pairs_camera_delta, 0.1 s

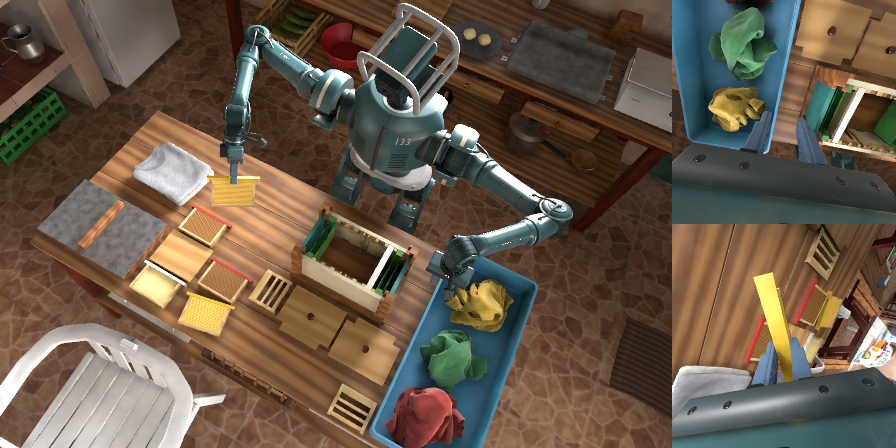R -331 -147 1572, -13 87 47, 24 49 -84, 17. L 291 166 1351, -6 48 88, -87 -45 19, 36. Base. Camera 1548, 6 -48 -88

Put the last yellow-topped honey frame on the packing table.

R: position x=-12 y=-2 z=+27 rotation rx=-5.3 ry=+4.6 rz=+5.7 grip=-17 | L: position x=+0 y=+0 z=+0 | base forward=+0 left=+0 turn_left=+0.0
